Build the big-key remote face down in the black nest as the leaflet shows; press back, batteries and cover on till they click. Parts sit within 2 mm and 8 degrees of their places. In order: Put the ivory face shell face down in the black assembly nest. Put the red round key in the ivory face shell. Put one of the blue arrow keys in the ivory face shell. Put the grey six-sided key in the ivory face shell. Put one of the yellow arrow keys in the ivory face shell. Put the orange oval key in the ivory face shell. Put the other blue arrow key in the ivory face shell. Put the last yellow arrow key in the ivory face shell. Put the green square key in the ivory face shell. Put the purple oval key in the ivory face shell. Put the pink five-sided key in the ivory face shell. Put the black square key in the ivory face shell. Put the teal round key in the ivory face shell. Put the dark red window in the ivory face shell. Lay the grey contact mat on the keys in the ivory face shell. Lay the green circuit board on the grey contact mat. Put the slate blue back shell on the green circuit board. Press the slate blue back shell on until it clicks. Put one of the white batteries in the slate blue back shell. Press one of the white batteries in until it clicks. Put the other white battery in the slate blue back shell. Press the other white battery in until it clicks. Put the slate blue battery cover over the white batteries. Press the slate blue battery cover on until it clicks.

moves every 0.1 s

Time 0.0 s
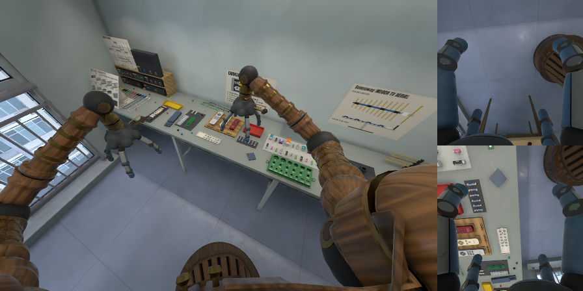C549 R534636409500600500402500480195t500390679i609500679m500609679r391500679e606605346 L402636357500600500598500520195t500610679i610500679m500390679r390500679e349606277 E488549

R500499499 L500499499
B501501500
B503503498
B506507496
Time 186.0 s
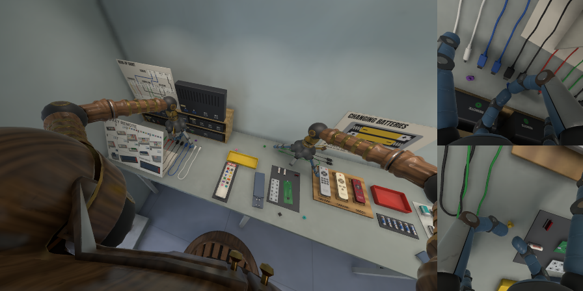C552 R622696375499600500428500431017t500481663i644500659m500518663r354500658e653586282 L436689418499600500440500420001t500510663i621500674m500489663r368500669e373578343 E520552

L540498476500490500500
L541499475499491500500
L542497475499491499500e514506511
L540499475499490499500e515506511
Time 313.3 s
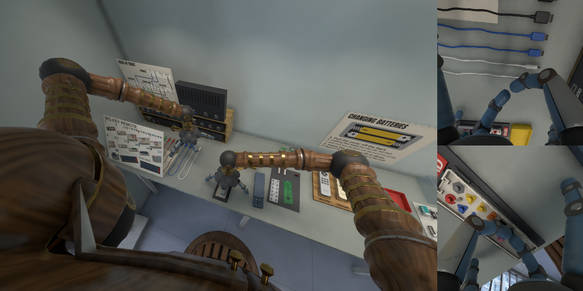C552 R513699335500600500467500406001t500490662i622500675m500510662r379500675e612604313 L460686395500600499450501587007t500513663i646500658m500487663r354500658e389551356 E520552

R500501499
hold
R500502499
hold
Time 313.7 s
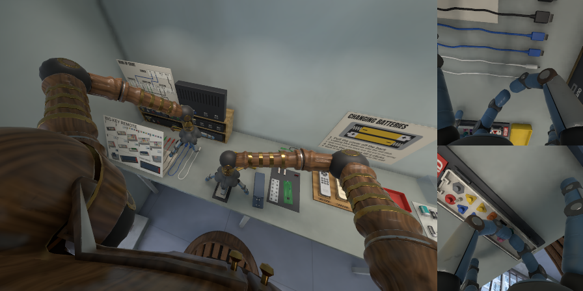C552 R513700336500600500467500406001t500490662i622500675m500510662r379500675e611604313 L460686395500600499450501587007t500513663i646500658m500487663r354500658e389551356 E520552

R500502499
hold
hold
Rm499497498r499500499
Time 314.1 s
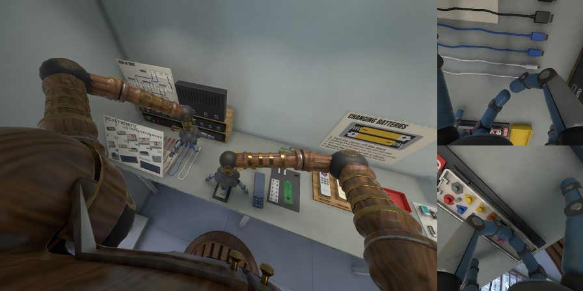C552 R513700335500600500467500406000t500490662i622500675m500509662r379500675e611605312 L460686395500600499450501587007t500513663i646500658m500487663r354500658e389551356 E520552

Rt500501499i503500498m500498499r497500498
Ri506500496r494500496
Ri507500496r493500496
Ri506500496r494500496
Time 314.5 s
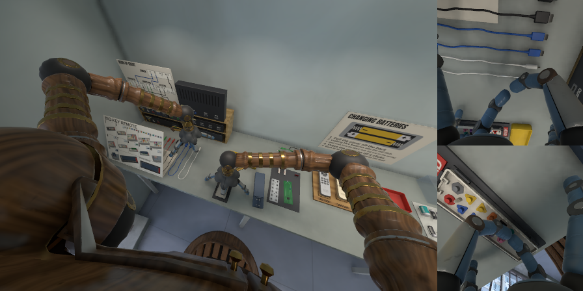C552 R513700336500600500467500406000t500490662i626500672m499508661r374500672e611605312 L460686395500600499450501587007t500513663i646500658m500487663r354500658e389551356 E520552

Ri504500497r496500497
Ri503500498r497500498
hold
hold
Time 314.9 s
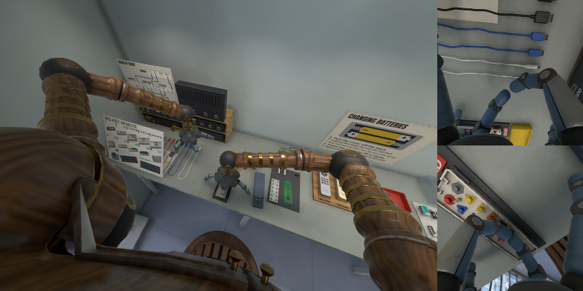C552 R513700336500600500467500406000t500490662i631500669m500508661r369500669e611605312 L460686395500600499450501587007t500513663i646500658m500487663r354500658e389551356 E520552

hold
hold
hold
hold
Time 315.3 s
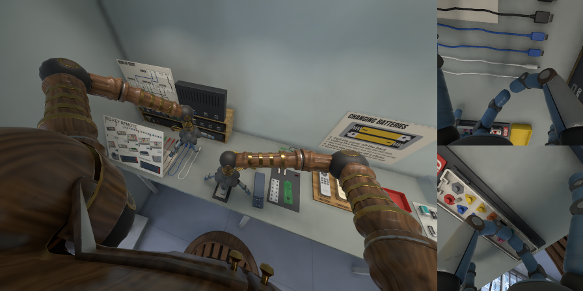C552 R513700336500600500467500406000t500490662i631500669m500508661r369500669e611605312 L460686395500600499450501587007t500513663i646500658m500487663r354500658e389551356 E520552

hold
hold
hold
hold
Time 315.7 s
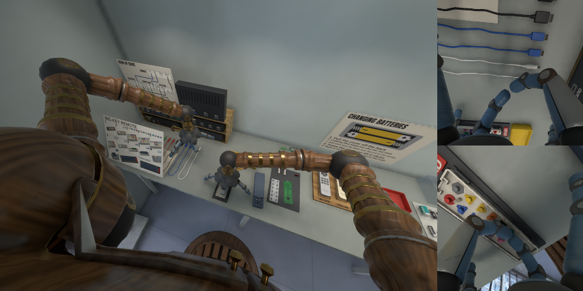C552 R513700336500600500467500406000t500490662i631500669m500508661r369500669e611605312 L460686395500600499450501587007t500513663i646500658m500487663r354500658e389551356 E520552

hold
hold
hold
hold
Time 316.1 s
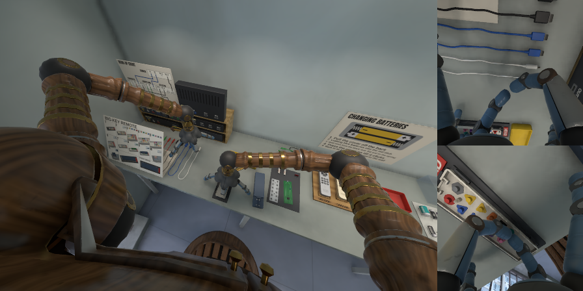C552 R513700336500600500467500406000t500490662i631500669m500508661r369500669e611605312 L460686395500600499450501587007t500513663i646500658m500487663r354500658e389551356 E520552

hold
hold
R500499498t500501500i502500499r498500499
R500498498t500498501i507500495m500503501r493500495
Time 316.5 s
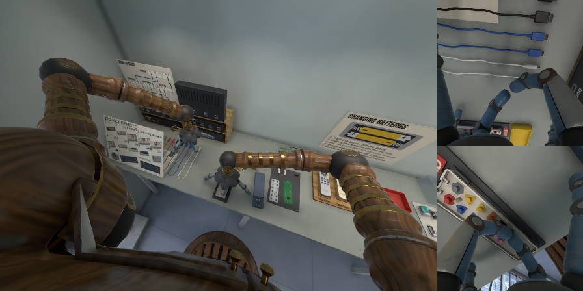C552 R513700335500600500467500406000t500490662i631500668m500508661r368500668e611605312 L460686395500600499450501587007t500513663i646500658m500487663r354500658e389551356 E520552

R501498499t500495501i512500491m500506502r488500491
R501498499t500494501i513500490m500508502r487500490
R501496499
R501494499
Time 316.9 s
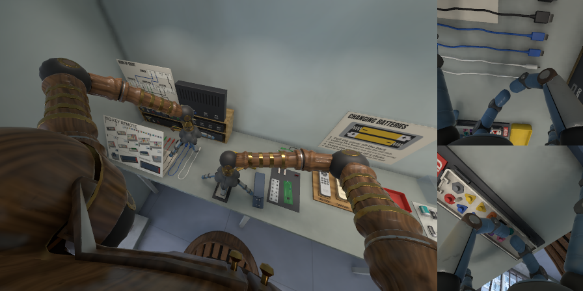C552 R513699335500600500467500406010t500485663i645500658m500515663r355500658e612604312 L460686395500600499450501587007t500513663i646500658m500487663r354500658e389551356 E520552

R501492499
R500490499
R500489499
R501489498
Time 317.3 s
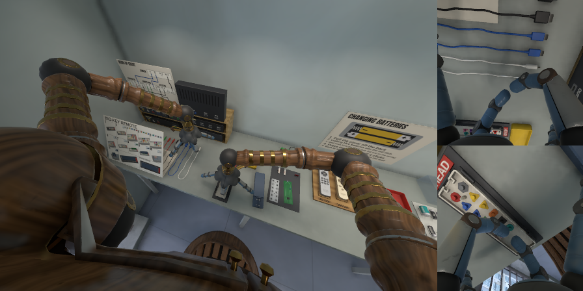C552 R513695335500600500467500406012t500484663i646500657m500516663r354500657e612602313 L460686395500600499450501587007t500513663i646500658m500487663r354500658e389551356 E520552

R501491499
R500493499
R500496499
hold
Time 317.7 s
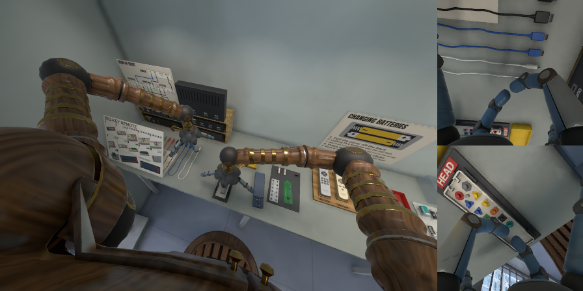C552 R513692335500600500467500406012t500484663i646500657m500516663r354500657e613601313 L460686395500600499450501587007t500513663i646500658m500487663r354500658e389551356 E520552

hold
R508497500500503500500t500499500
R516494500500507500500t500498500m500502500
R525491501500511501500e522495489
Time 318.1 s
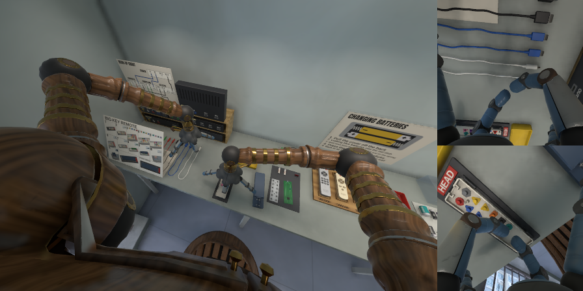C552 R517691336500600500462500408013t500484663i646500657m500516663r354500657e616601312 L460686395500600499450501587007t500513663i646500658m500487663r354500658e389551356 E520552

R532491502500513501500t500498500
R537494503500515500500
R538498504499517500500
R539500505499517500500
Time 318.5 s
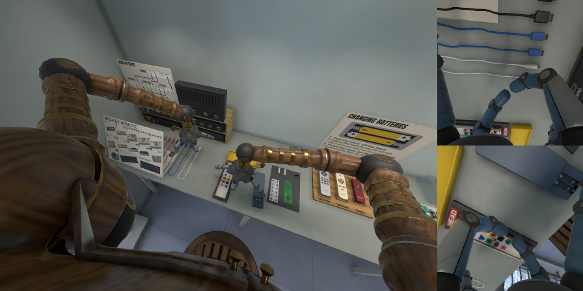C552 R531689338499600500442500419016t500482663i646500657m500518663r354500657e628600303 L460686395500600499450501587007t500513663i646500658m500487663r354500658e388551356 E520552

R540500505500517499500t500499500m500501500
R539499504500517499500
R539499504500517500500
R539499505500517500500e522497478
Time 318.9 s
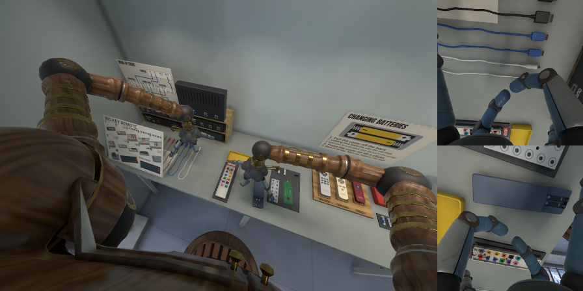C552 R548689340499600500423499437018t500481663i646500657m500519663r354500657e640601292 L460686395500600499450501587007t500513663i646500658m500487663r354500658e388551356 E520552

R539500506500516499500t500499500m500501500
R539499506500516499500
R539499506500517500500
R540499506500517500500
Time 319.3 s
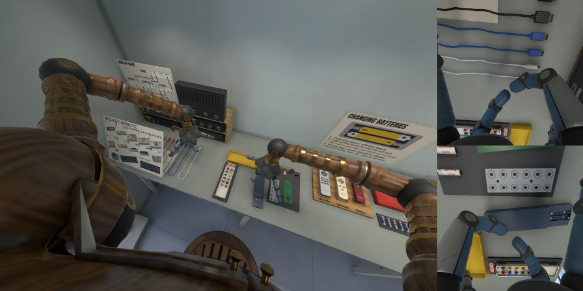C552 R565689343499600500409499459020t500480663i646500657m500519663r354500657e648600282 L460686395500600499450501587007t500513663i646500658m500487663r354500658e388551356 E520552

R541500506500517499500t500499500m500501500
R541501506500517499500
R540500506501517500500m500502500
R540500507501517500500e511498482
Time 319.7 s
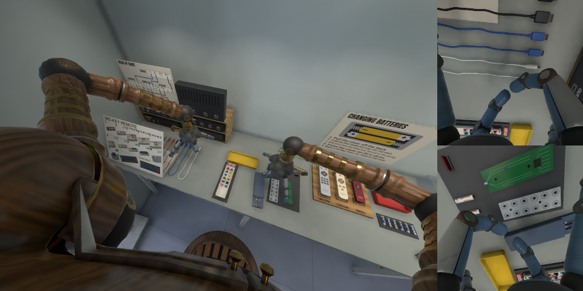C552 R583689346499600500401499484021t500479663i646500657m500520663r354500657e654601272 L460686395500600499450501587007t500513663i646500658m500487663r354500658e388551356 E520552

R541500507500517500500
R541499507500517499500
R541500506500516499500
R542503506500516500500
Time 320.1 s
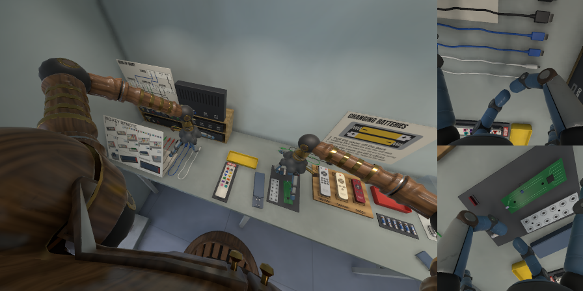C551 R601689350500600500400500510023t500479663i646500657m500521663r354500657e658600264 L460686395500600499450501587007t500513663i646500658m500487663r354500658e388551356 E520552

R542507506500515500500
R539512506501513499500e502503492
R533515505501511499500
R524513504501508499500
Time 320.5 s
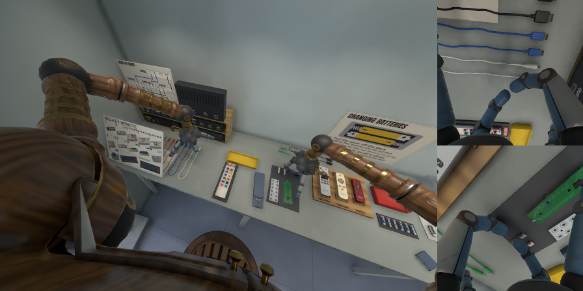C551 R618694353500600500405500530023t500479663i646500657m500521663r354500657e660602259 L460686395500600499450501587007t500513663i646500658m500487663r354500658e388551356 E520552

R516509502500505500500
R509504501500503500500
hold
R500499499501500499500
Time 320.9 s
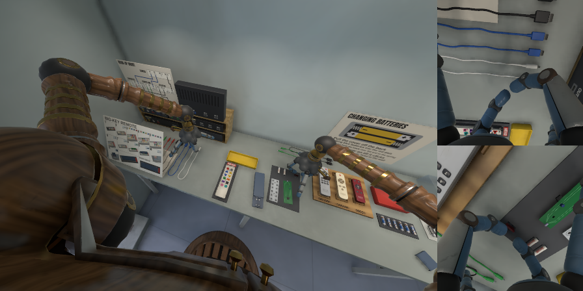C551 R622697354499600500406499535023t500479663i646500657m500521663r354500657e659603258 L460686395500600499450501587007t500513663i646500658m500487663r354500658e388551356 E520552

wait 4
R499499499
hold
hold
hold
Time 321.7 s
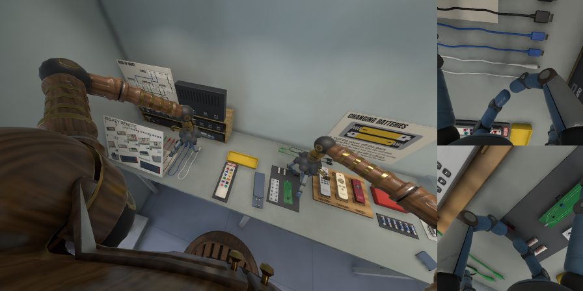C551 R622697354500600500406500535023t500479663i646500657m500521663r354500657e659603258 L460686395500600499450501587007t500513663i646500658m500487663r354500658e388551356 E520552

R499502499
R499504499
R500505499
R500506499
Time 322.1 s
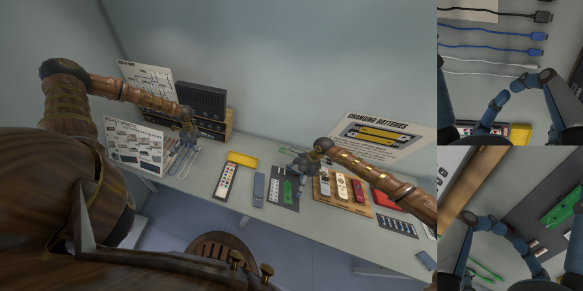C551 R622699354500600500406500535023t500479663i646500657m500521663r354500657e659604258 L460686395500600499450501587007t500513663i646500658m500487663r354500658e388551356 E520552

R500506498
R500505498
R500504499
R500503499
